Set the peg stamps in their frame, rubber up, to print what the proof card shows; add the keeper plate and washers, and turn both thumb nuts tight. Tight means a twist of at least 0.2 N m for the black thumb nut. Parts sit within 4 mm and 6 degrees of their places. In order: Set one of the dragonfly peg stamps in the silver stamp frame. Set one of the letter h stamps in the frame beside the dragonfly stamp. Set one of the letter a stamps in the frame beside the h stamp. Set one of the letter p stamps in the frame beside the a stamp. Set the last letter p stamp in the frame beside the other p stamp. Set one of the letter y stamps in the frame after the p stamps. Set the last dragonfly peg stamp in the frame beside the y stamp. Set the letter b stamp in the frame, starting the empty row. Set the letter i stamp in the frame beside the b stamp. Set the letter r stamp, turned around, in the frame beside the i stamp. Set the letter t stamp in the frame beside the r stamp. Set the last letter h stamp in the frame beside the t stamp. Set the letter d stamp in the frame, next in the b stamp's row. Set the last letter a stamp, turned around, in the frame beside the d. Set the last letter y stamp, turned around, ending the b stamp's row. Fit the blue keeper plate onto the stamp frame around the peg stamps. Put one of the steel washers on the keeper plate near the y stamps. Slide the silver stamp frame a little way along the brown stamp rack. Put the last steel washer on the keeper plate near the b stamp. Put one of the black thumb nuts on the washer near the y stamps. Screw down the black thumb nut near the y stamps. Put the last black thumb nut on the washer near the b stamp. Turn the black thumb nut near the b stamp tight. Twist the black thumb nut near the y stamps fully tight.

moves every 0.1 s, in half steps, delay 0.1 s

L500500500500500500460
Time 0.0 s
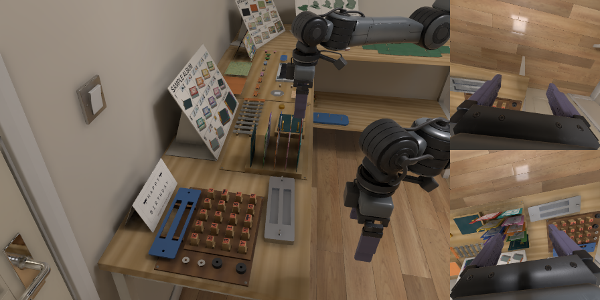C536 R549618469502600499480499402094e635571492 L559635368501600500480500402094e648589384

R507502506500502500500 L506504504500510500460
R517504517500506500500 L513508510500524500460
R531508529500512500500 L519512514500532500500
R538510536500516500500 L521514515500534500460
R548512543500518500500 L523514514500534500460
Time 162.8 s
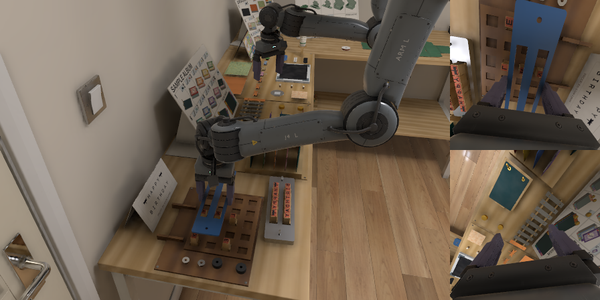C536 R538633558501600498417500445094e624588538 L490666429499600499402499519069e567587401

L577502510502498499500
L577502508
L575500509500498500500
L570500509
L566502508
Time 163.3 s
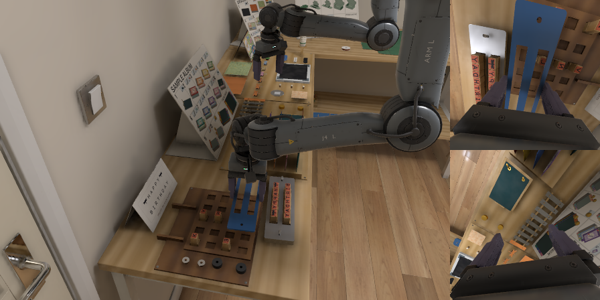C536 R538633558501600498417500445094e624588538 L510667431499600499402499518069e586587397

L561502508
L556500510
L549500509
L542502507
L536510505e519490484
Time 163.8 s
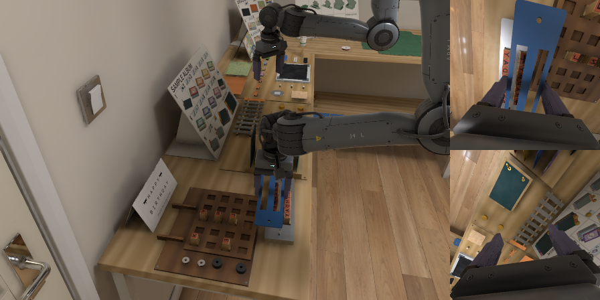C536 R538633558501600498417500445094e624588538 L527667434499600499401499517069e597584390

L530516505e510492483
L519520503500498500500e497494482
L504520500e488496487
L500518500e489500494
L500514500e491500495
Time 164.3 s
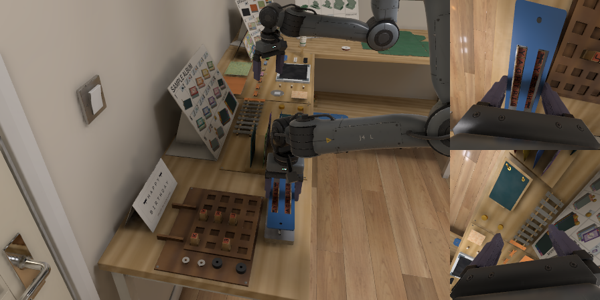C536 R538633558501600498417500445094e624588538 L535671435499600499401500516069e598582385

Le495500498
hold
hold
L501502502
L501504502
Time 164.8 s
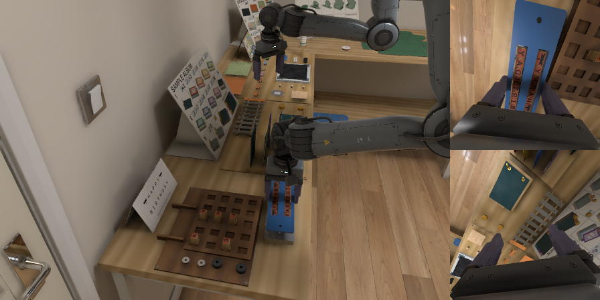C536 R538633558501600498417500445094e624588538 L535673435499600499401499516069e597582384

L500506500
hold
L500504500
L500506500
hold
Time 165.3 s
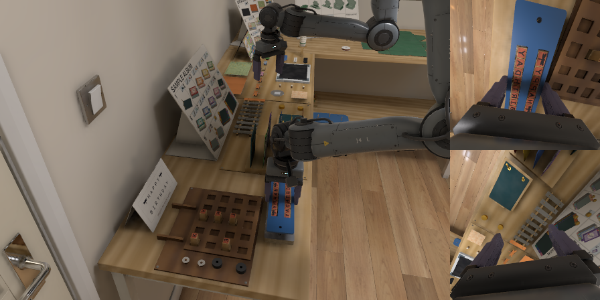C536 R538633558501600498417500445094e624588538 L535674435499600499401499516069e596582384

L500504500
L500504500
hold
L500502500
hold
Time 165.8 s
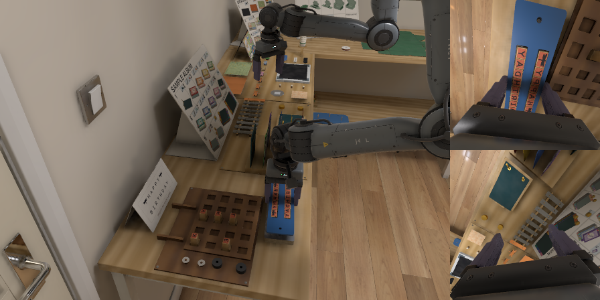C536 R538633558501600498417500445094e624588538 L535675435499600499401499516069e596582384

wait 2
L497498499
L497500499
L498502501
L500504500
L500504500
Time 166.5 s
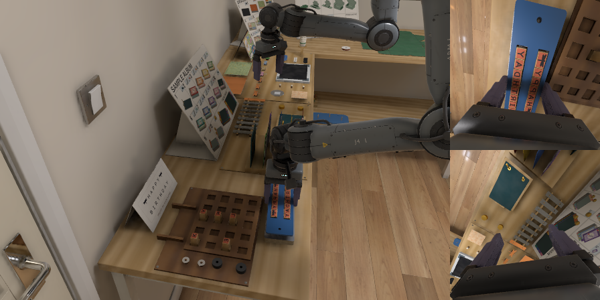C536 R538633558501600498417500445094e624588538 L534676435499600499401499516069e595582384

L500504500
L500504500
L500504500
L500506500
L501506502
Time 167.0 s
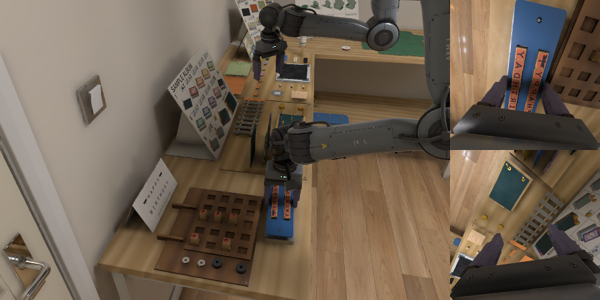C536 R538633558501600498417500445094e624588538 L534677435499600499401499516069e595582384

hold
hold
hold
L502502499
L502504499
L500506500
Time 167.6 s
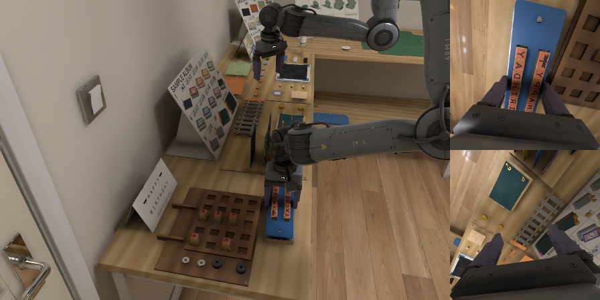C536 R538633558501600498417500445094e624588538 L535678435499600499401499516069e594582383

L500506500
L500504500
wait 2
L500500500
L499502498
hold
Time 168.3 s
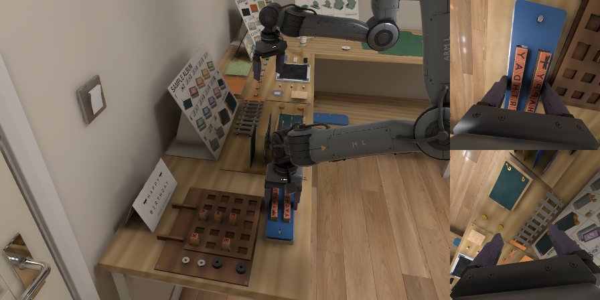C536 R538633558501600498417500445094e624588538 L535679435499600499401499516069e594582383

hold
L499502498500502500514
L499502498500502500511
L499502498500500500500
hold
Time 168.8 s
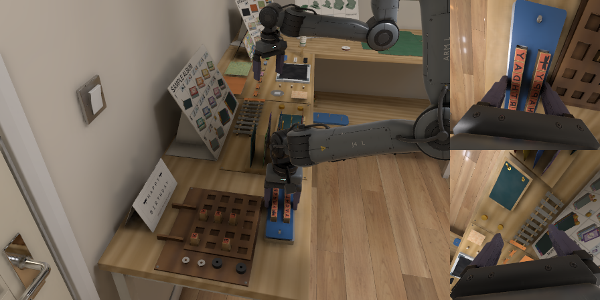C536 R538633558501600498417500445094e624588538 L535679435500600499401500517069e593582383

hold
hold
hold
hold
L498484501
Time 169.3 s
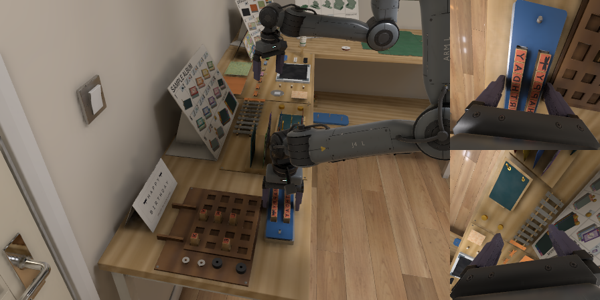C536 R538633558501600498417500445094e624588538 L535680435500600499401500517080e593582383

L499470503
L501462502
L500458500
L491456493500496500500
L481460486500488500460
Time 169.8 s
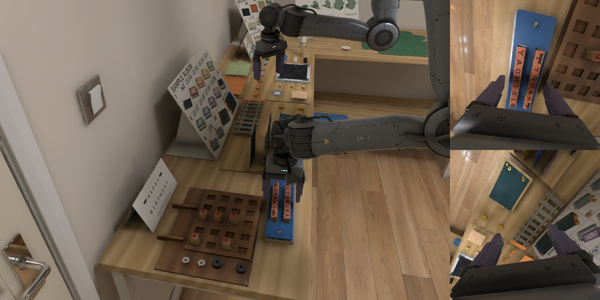C536 R538633558501600498417500445094e624588538 L534672435499600500401499517080e597582385

L468476474500478500460
L461492466499470498460
L457500463499466498500
L458500465498466501500
L458500465498466501500
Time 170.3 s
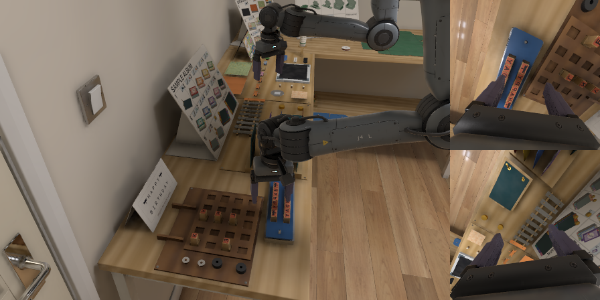C536 R538633558501600498417500445094e624588538 L524666427500600500400500491080e601585396

L459500463500466500500
L458500465500466500500
L458500465498466501463
L458500465498464501500
L460500464500466500500
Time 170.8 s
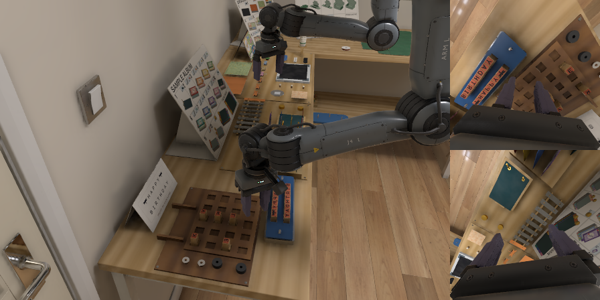C536 R538633558501600498417500445094e624588538 L512666417500600499409500459040e595587403

L460500464500466500500
L460500464498466501500
L458500465498466501500
L457498463501466502500
L457498463501466502500
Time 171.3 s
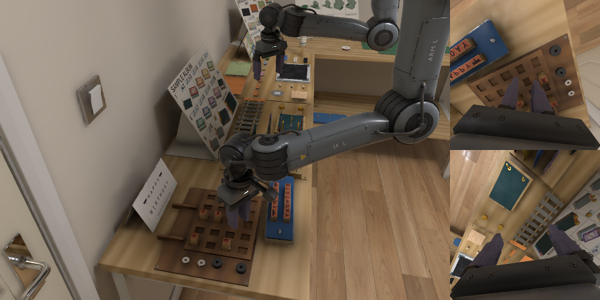C536 R538633558501600498417500445094e624588538 L502666408501600499425500434028e587589407

L457500463500466500500
L457500463498466501500
L458500465498466501500
L460502464500466500500
L458500465500466500500
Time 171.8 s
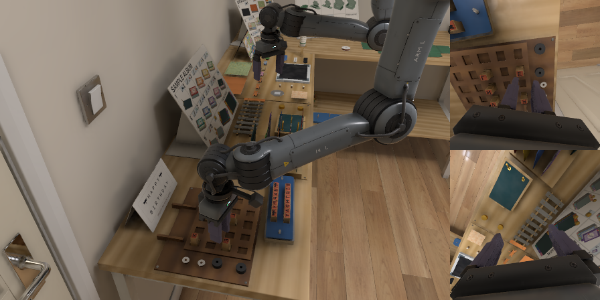C536 R538633558501600498417500445094e624588538 L489667397500600500454500411028e576589407

L458500465500466500500
L461506466500468500500
L470522473498478501500
L483538483498490501500
L493542494
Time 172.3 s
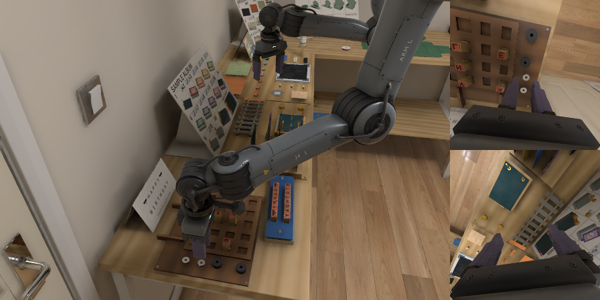C536 R538633558501600498417499445094e624588538 L479669389501600500478500402028e564587404

L497540499
L498534501
L500530500
L500524500
L501516502
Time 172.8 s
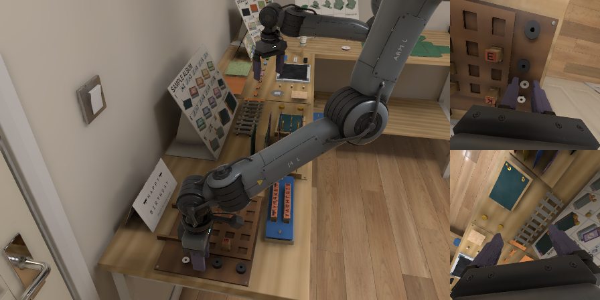C536 R538633558501600498417500445094e624588538 L478679388501600499479500402028e559585402

L501508502
L500502500
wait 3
L500500500500500500472
hold
hold
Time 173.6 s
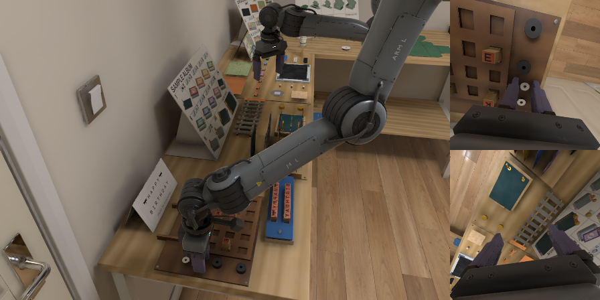C536 R538633558501600498417500445094e624588538 L478682388500600499479500402028e558585401

hold
hold
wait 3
L500492500
L500484500
L500476500
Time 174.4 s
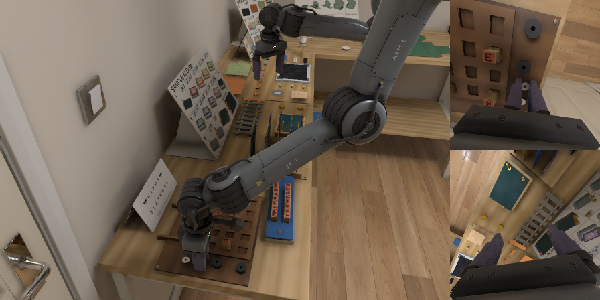C536 R538633558501600498417500445094e624588538 L478681388500600499479500402017e558585401

L501472502
L500468500
L504466500
L514466503
L528472510
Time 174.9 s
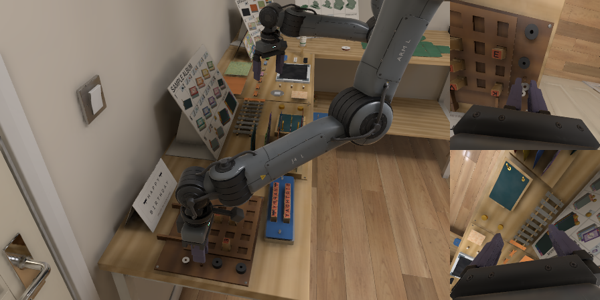C536 R538633558501600498417500445094e624588538 L478673388500600499479499402017e562586403

L542484518
L549494521
L557500524
L564502526
L567502527
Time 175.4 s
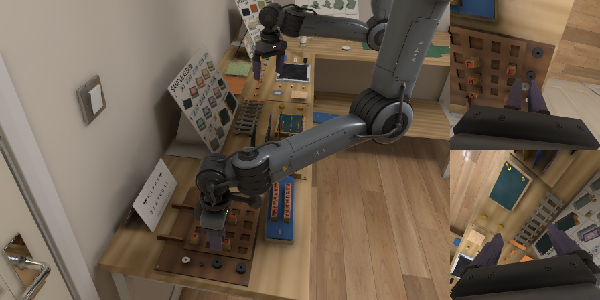C536 R538633558501600498417500445094e624588538 L490668393500600499479499402017e576589408

L569502526
L569502526
L568500524
L564500526
L560502526
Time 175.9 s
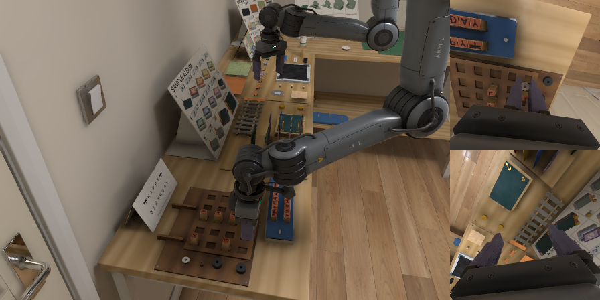C536 R538633558501600498417500445094e624588538 L509668400500600499479499402017e595588412

L555502523
L549502521
L544502519
L539504517
L531512513
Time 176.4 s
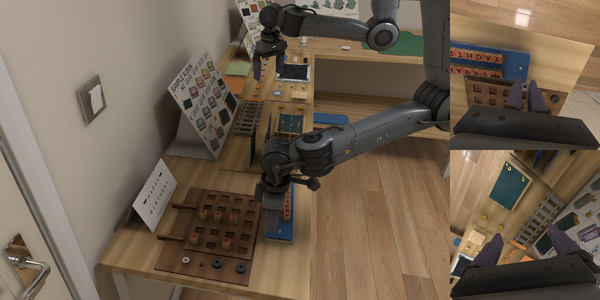C536 R538633558501600498417500445094e624588538 L524669407500600499479499402017e610585412

L521518509
L512522504
L504522500
L500518500
L498514501
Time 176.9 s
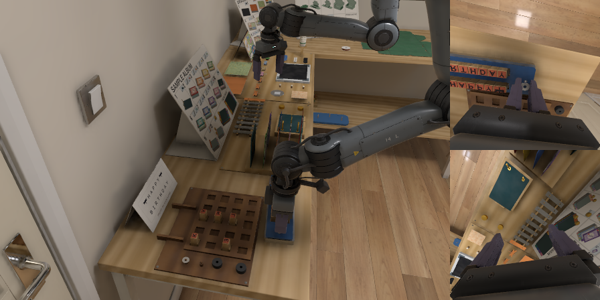C536 R538633558501600498417500445094e624588538 L529674409501600499479500402017e613583409

hold
hold
L499500498
hold
hold
